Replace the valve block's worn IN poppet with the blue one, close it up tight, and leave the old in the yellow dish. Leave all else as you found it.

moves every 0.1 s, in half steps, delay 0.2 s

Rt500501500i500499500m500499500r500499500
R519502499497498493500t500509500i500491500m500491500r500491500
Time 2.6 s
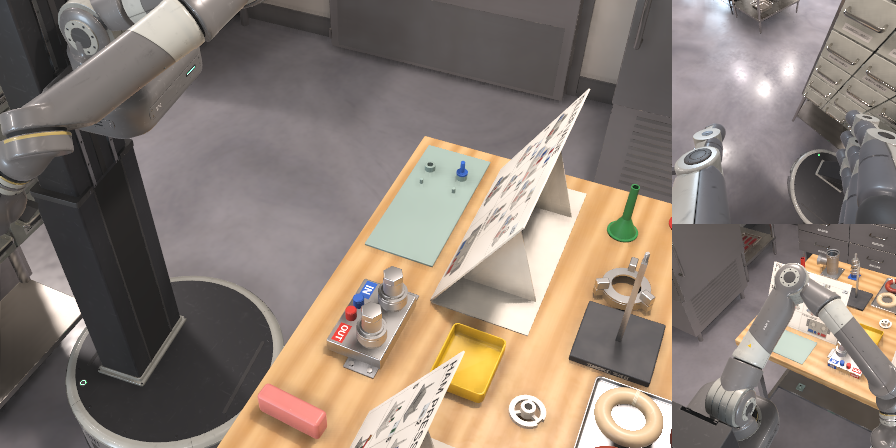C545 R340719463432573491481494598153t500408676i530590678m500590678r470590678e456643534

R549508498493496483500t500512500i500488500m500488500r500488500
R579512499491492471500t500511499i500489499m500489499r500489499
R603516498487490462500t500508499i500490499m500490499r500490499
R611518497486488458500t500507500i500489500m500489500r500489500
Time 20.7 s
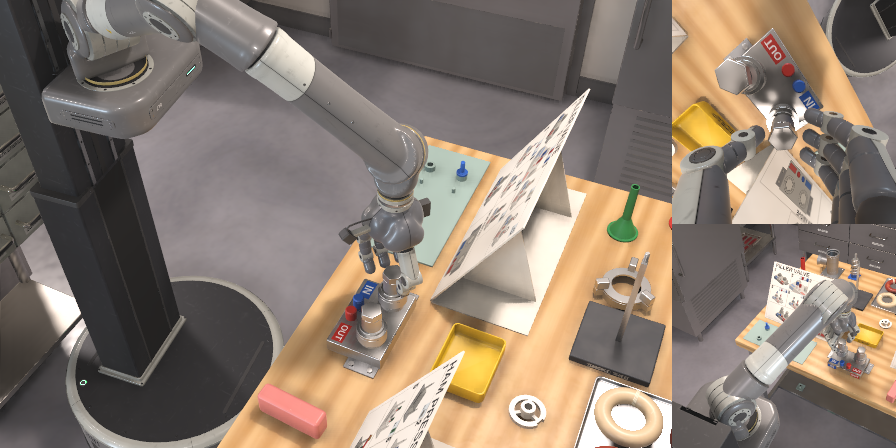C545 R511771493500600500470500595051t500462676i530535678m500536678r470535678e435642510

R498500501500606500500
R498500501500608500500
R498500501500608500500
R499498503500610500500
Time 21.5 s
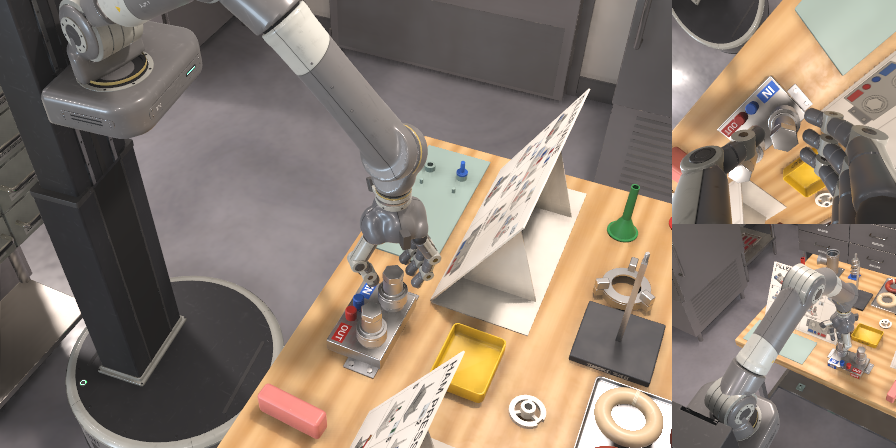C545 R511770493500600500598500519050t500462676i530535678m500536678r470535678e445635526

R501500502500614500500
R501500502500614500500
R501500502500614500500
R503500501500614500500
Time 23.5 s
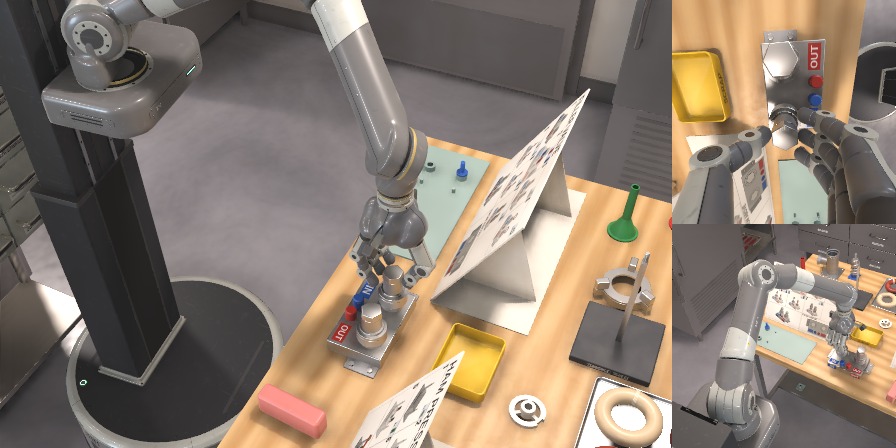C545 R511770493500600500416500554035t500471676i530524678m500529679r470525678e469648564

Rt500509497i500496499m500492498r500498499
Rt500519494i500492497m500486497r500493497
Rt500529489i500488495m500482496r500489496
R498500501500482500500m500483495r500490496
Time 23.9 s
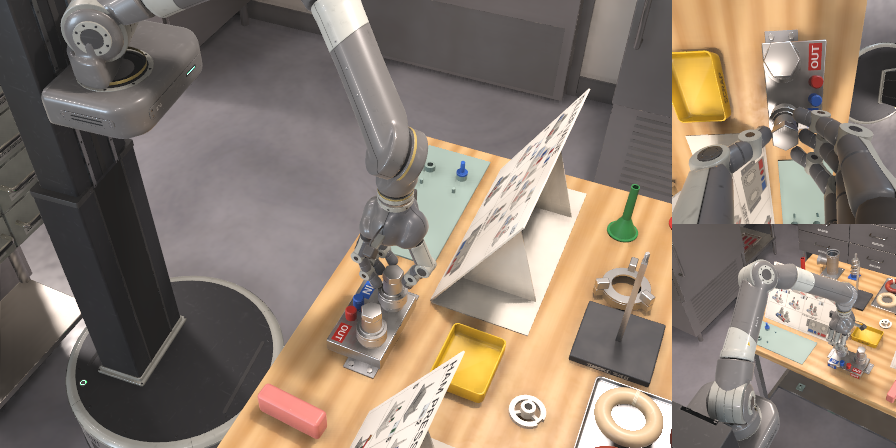C545 R512771493500600500416500554035t500472676i530519678m500530678r470520678e469648564

R497500503500438500500m500480494
R495500504500402500500i500497499m500479494r500497499
R495498504500388500500m500477494
R494498502500386500500
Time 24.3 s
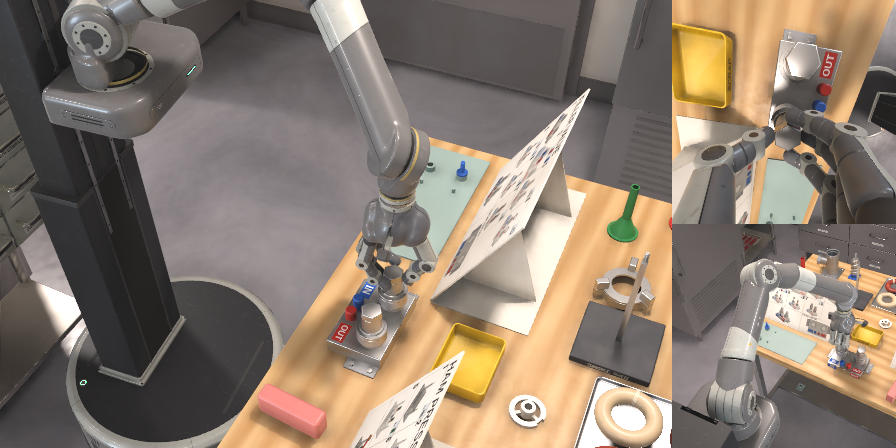C545 R512771493500600500403500525032t500476675i530509674m500531679r470510673e468646562

R494500502500386500500
R496500500499386498500t500523490
R496498500501386497500t500522491i500501501m500477494r500501501
R497500497502388499500
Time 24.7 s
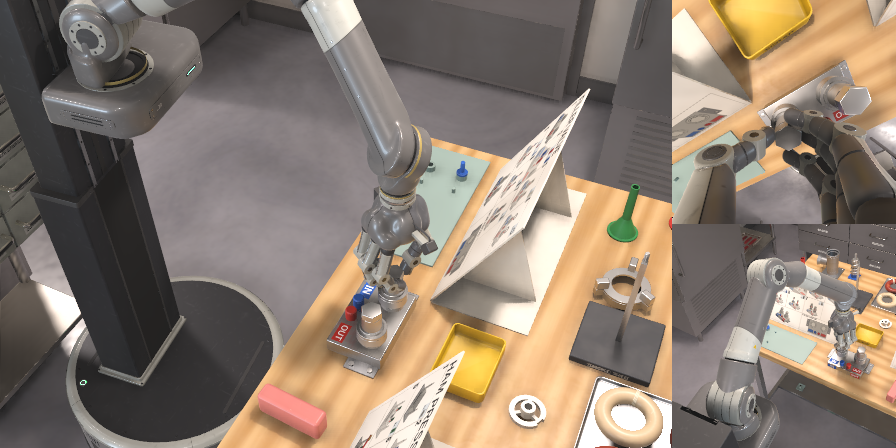C545 R512770494499600500419499442032t500477675i530508674m500532679r470510674e464641555

R499500496502388499500t500520492
R499500496501386497500m500478494r500501500
R500500496501386497500t500519493
R502500495502386499500t500518493i500501500m500479494r500501500
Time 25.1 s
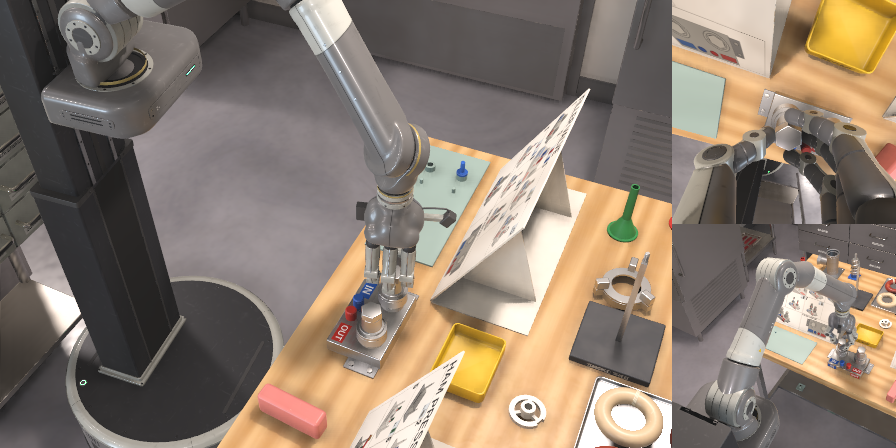C545 R511770494499600500491500400032t500477675i530509674m500532679r470511674e458637546

R503500497502386499500
R505500496502386499500
R506500498502386499500
R506500500502386499500
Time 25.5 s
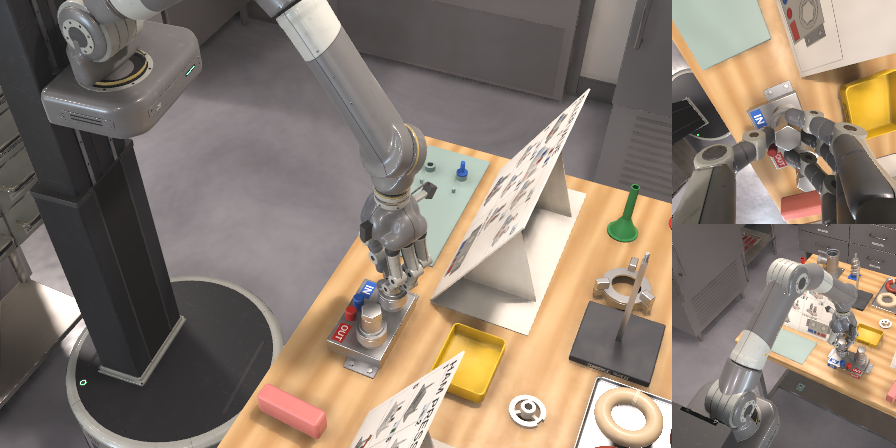C545 R510770493500600500570500429032t500477675i530510674m500532679r470511674e452634538

R507500502502386499500
R507500502500386500500
R508500503500386500500
R509500505503386501500
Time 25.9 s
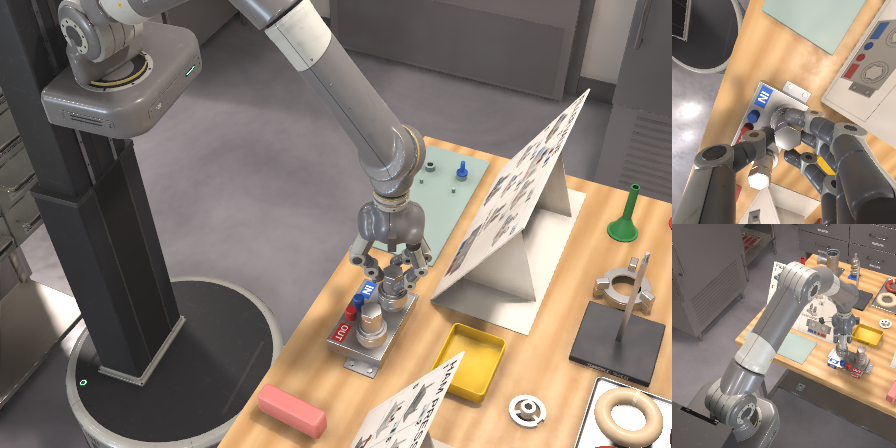C545 R510770492500600500600500508032t500476675i530510674m500532679r470511674e447634529

R507500506503388501500
R505500507500390500500
R506500509500392500500
R504500509500392500500
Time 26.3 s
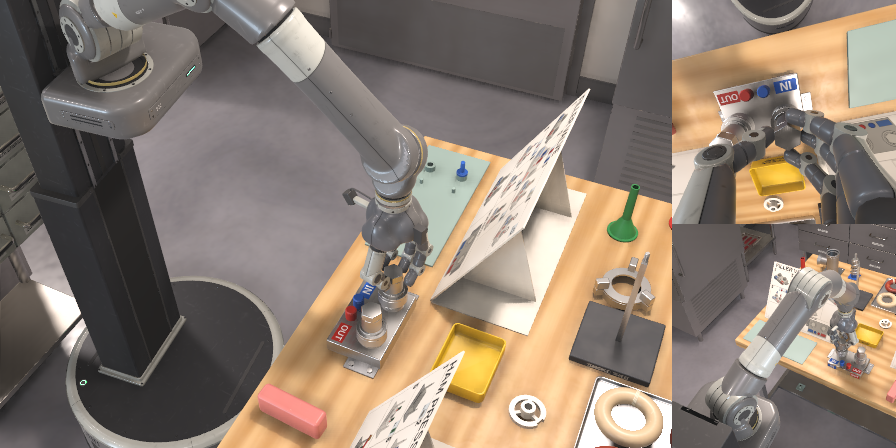C545 R511770491500600500559500581032t500476676i530510674m500532679r470511674e442636522

R502500510500392500500
R502500510501392502500
R501500508501400502500
R499500509500412500500
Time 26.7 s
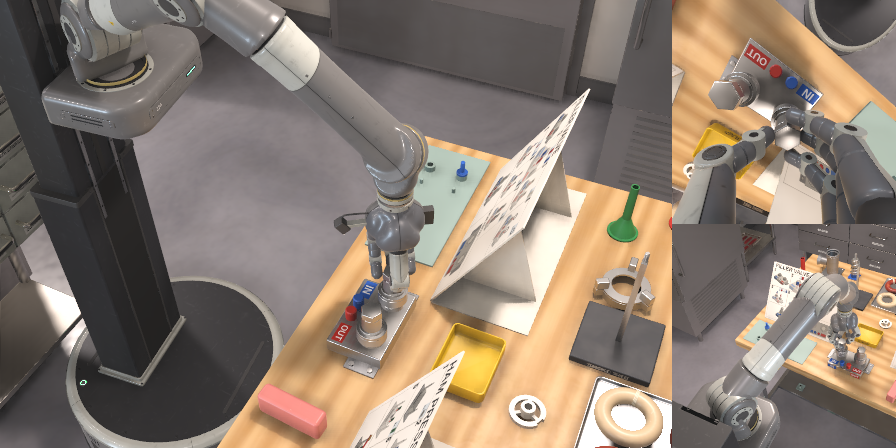C545 R512770492500600499481501598032t500476676i530510674m500531679r470511674e438638516

R497500508500438500500
R497502503500464500500t500519492i500498499m500476493r500499500
R499502503503484501500
hold
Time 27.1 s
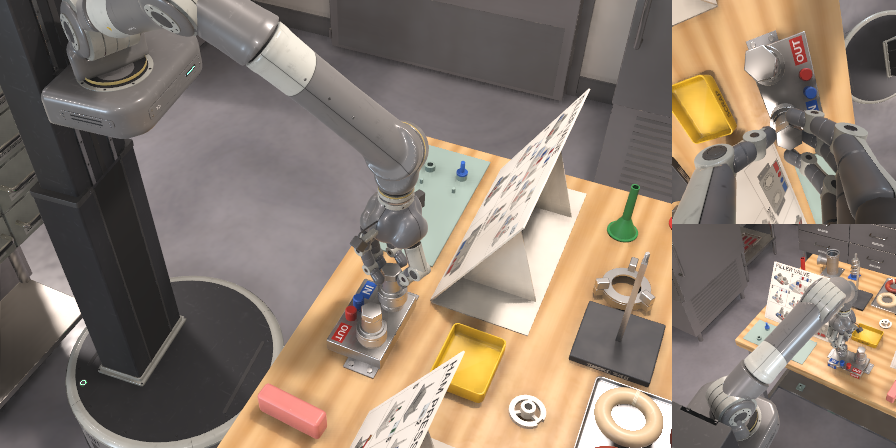C545 R512770493500600499431501572032t500478675i530510674m500533679r470511674e436640512

R498502501500500500500
hold
hold
hold
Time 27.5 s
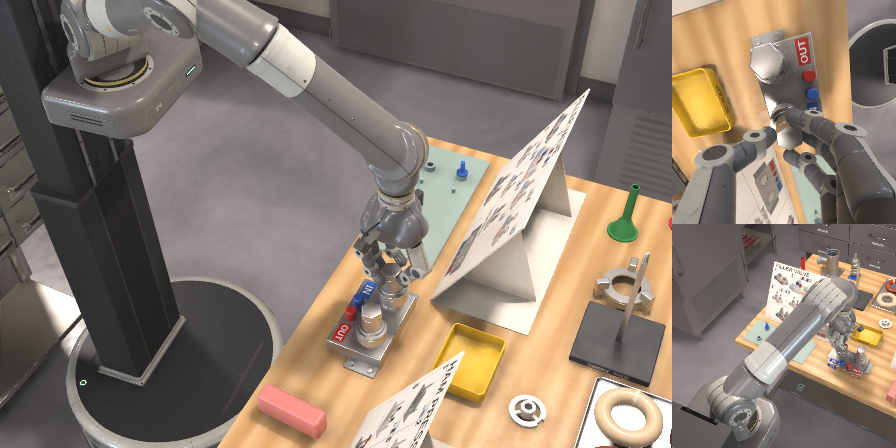C545 R512770493500600500428500569032t500478675i530509674m500533679r470511674e435641511

R498478501500514500500
R498452501500530500500
R500432500500538500500t500518494i500499500m500474492
R501426502500542500500
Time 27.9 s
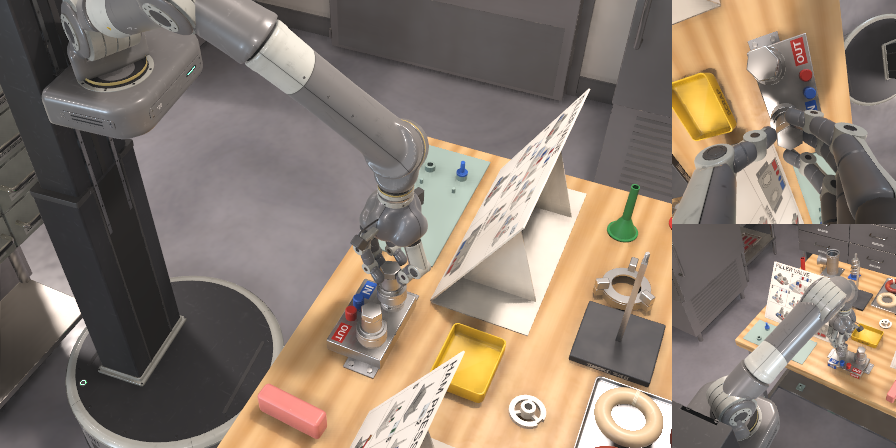C545 R512767493500600500434500575032t500478674i530509674m500533680r470511674e435639512

R504432509500558500500
R505444517501574502500t500516494
R508470527501584502500t500515495i500500501m500479494r500501501e520472546
R511492532498588501500t500512495i500501501m500480494r500502501e529478551
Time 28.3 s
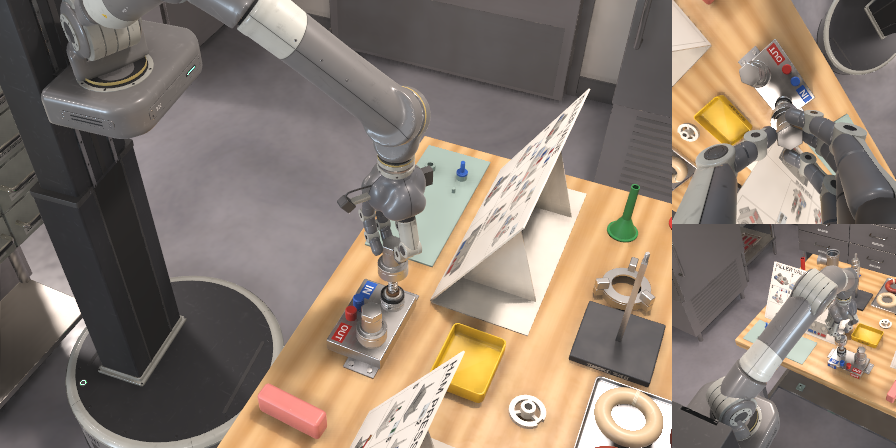C545 R512752494501600500469501595032t500479675i530509674m500534680r470511674e432630518

R510506537496590501500t500511496i500502501r500503501
R511512539497590499500t500510496m500481494
R512516541497590497500t500509497m500480495r500502501
R512516541497590499500m500478494
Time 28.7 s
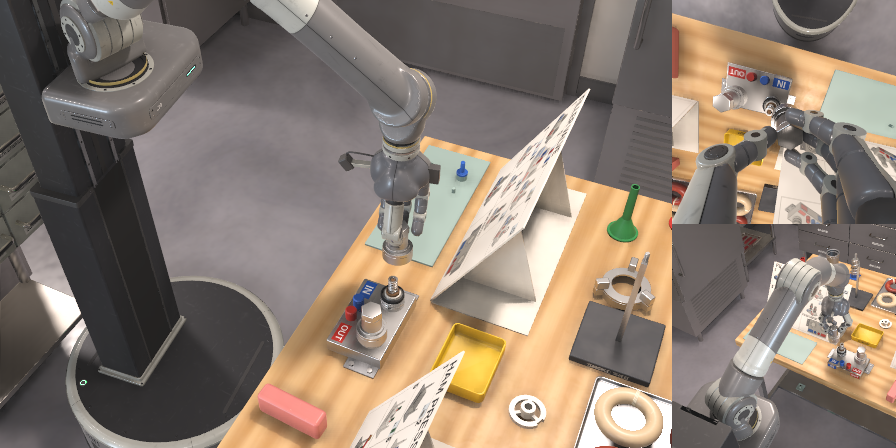C545 R514751502500600498536502593032t500478675i530510675m500534680r470512675e437625528

R512516541497590499500m500477493
R512518541497590497500m500478493
R509516539497590497500
R510516541496592495500
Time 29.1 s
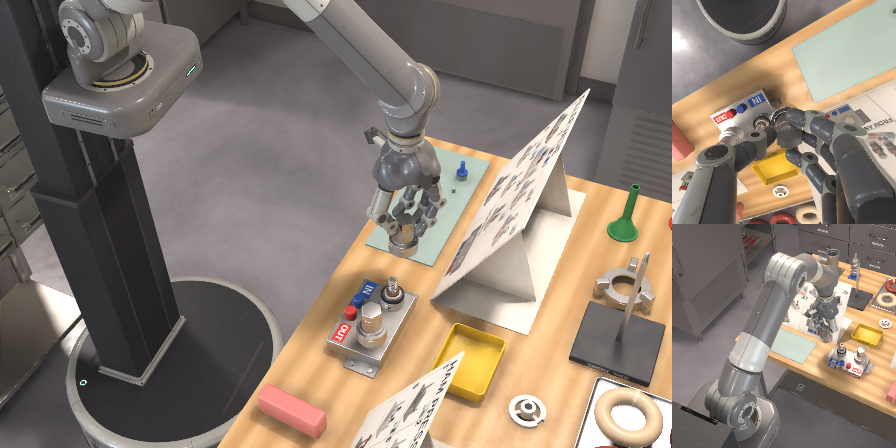C545 R516756511499600496588502548033t500478676i530511675m500533680r470514676e444624538

R513518542496594495500
R513518542498596494500
R513518542498598494500
R511518543496598495500
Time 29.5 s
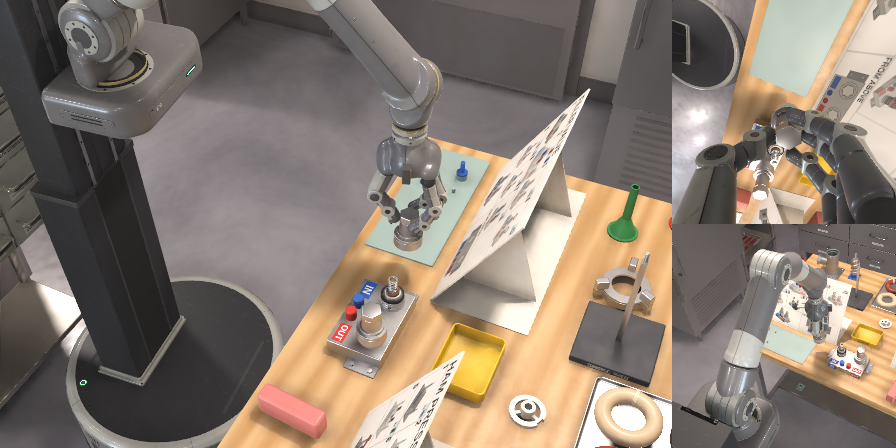C545 R519760520499600494597500477033t500477676i530511675m500533679r470514676e450625549

R511518545495598493500
R514520546494600491500
R514524546494602491500
R512534541497592493500
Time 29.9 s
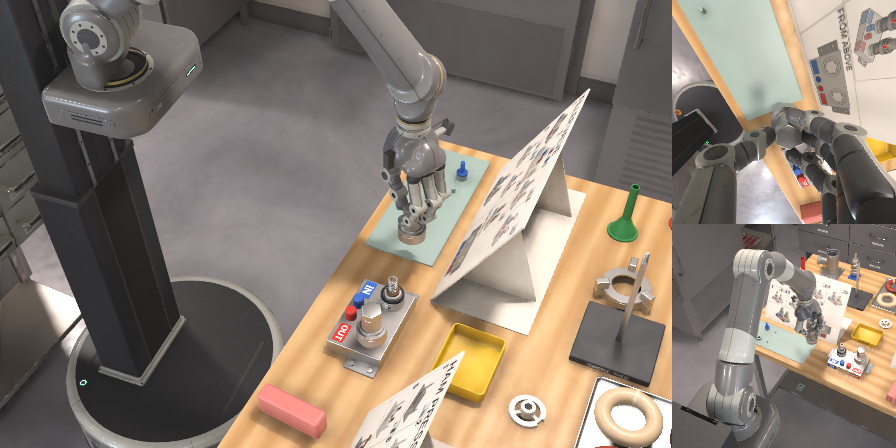C545 R521765530499600493554494416033t500477676i530511675m500533679r470514676e456627562

R508546531498570494500
R505550517499544496500
R501538508499518496500
R498524501
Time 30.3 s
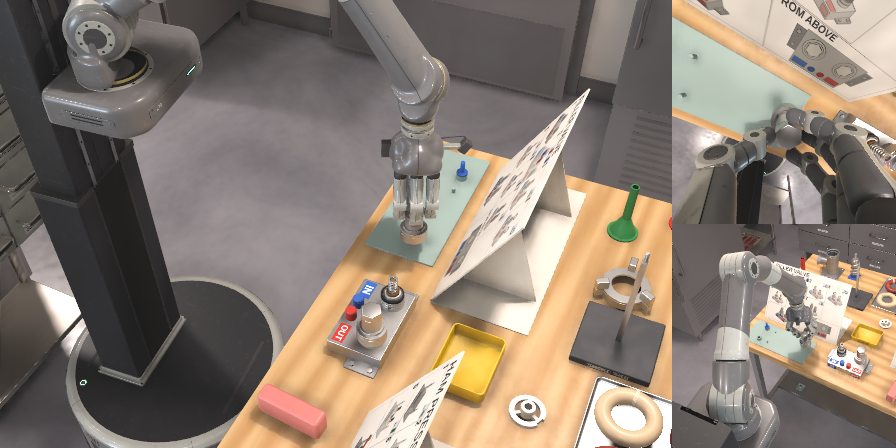C545 R523774538498600491494491401033t500477676i530511675m500533679r470514676e462633575

R498514501
R500510500
R500506500500500500500
hold
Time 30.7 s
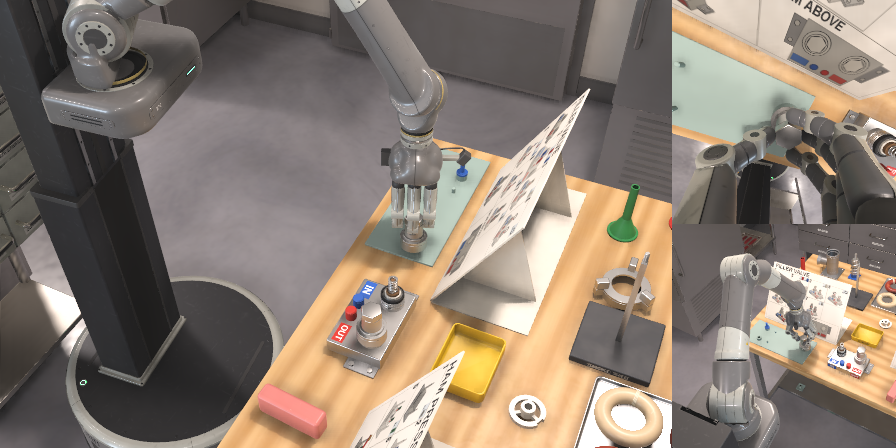C545 R524780538499600491490491401033t500477676i530511675m500533679r470514676e465638576

R498500501
hold
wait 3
R500502500t500507498i500505502m500482495r500505501
Rt500494503i500521508m500499502r500523508
